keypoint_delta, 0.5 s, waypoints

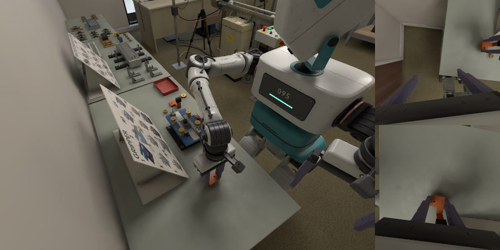R 61 620 304, 0 100 0, -86 0 -51, 44. L 303 444 153, 0 100 0, -70 0 71, 128. Base. Camera 651, -4 73 68, 100 5 0

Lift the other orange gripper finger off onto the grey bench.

R500516500510500506488499493 L500500500 B500500500
